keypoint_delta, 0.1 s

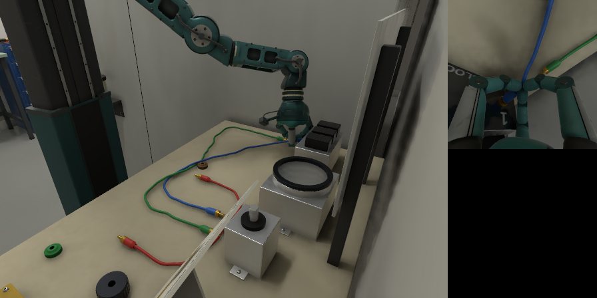R 222 399 781, 20 94 26, 27 -31 91, 3, tips 0 -11 136, 9 5 136, -7 4 136. Base. Camera 429, 0 48 88, 100 1 0

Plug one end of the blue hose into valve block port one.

R508497494505499503502501495t500515489i481489483m518489483 B500500500
